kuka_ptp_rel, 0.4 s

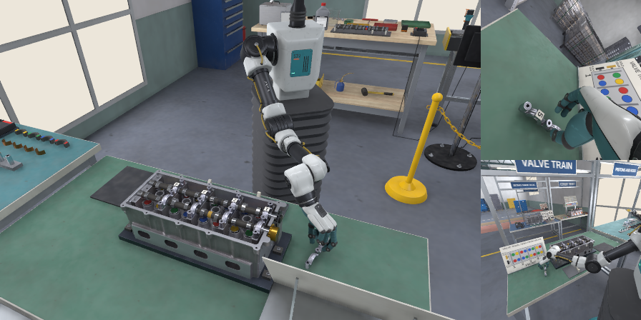R joints 42 -8 58 9 -60 -43, 667 -123 45, 17 -15 -97, 77 64 3, 29, tips 15 25 125, 24 69 126, 6 69 125, -9 40 66, -21 39 60. Torso joints 365. Base. Camera 1312 -482 853, -81 14 -57, 19 98 -3

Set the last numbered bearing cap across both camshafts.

PTP_REL {A1 0.16, A2 0.24, A3 -4.04, A4 0.66, A5 3.80, A6 -0.85}
